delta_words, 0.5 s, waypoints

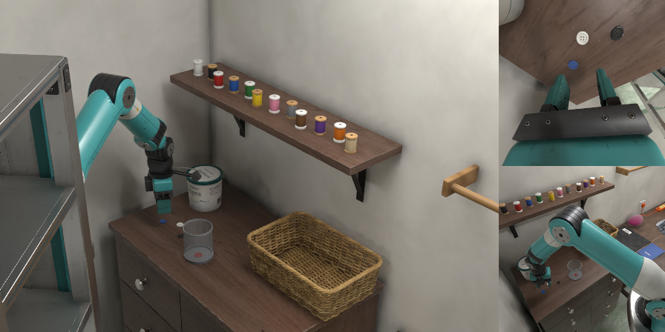R -249 1085 1740, 0 100 0, 21 0 -98, 46. Camera 1159, 0 48 88, 100 0 0

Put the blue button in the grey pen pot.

R left 4 down 6 away 8 tipaway 0
